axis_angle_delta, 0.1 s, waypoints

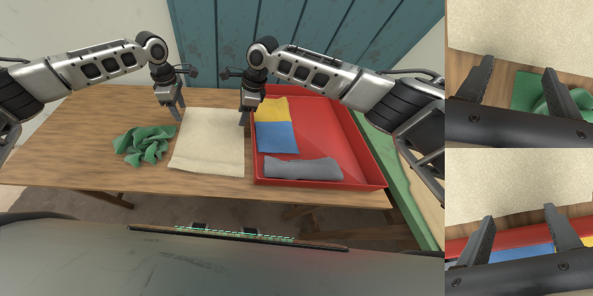R 492 -30 881, -2 13 -99, 100 3 -1, 58. L 495 195 881, -1 -10 -99, -100 -2 2, 58. Base. Head 5 58. Camera 109 6 1268, 53 5 -85, 9 -100 0

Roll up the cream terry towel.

right position: 3.6 0.1 -0.7; rotation: 0.47 -0.84 -0.25 0.5
left position: 3.6 0.0 -0.7; rotation: 0.09 -1.00 0.00 1.0
base: 0.0 0.0 0.0
head: -0.5 0.0
